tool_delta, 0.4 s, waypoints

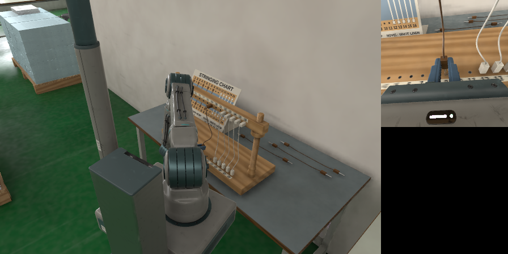R 59 878 1143, 73 34 60, 64 0 -77, 13. Base. Camera 977, 0 55 83, 100 0 0

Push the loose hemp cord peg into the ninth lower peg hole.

R493500502500500500487 B500500500
